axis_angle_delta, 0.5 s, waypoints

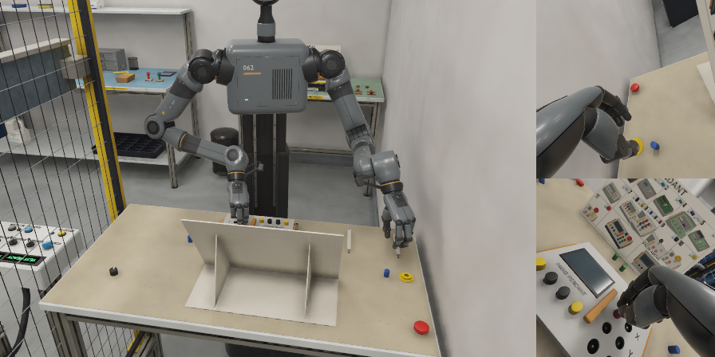R 339 -106 65, 0 0 -100, 100 0 0, 0, tips 17 44 122, 24 54 125, 6 50 123, -13 41 60. L 595 326 139, 0 0 -100, -97 -26 0, 35, tips 17 -21 123, 26 -72 125, 6 -72 125, -13 -40 66. Camera 1590 -121 863, -89 7 -45, 8 100 0

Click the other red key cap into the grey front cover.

right position: -0.1 0.0 0.1; gripper: 2.1; thumb: 0.0 -1.6 0.2; index: 0.1 1.1 0.0; middle: 0.0 1.6 0.2; ring: 0.0 -0.1 0.6
left position: -0.1 0.0 0.0; gripper: 3.5; thumb: 0.0 0.0 0.0; index: 0.0 0.0 0.0; middle: 0.0 0.1 0.0; ring: 0.0 0.0 0.0
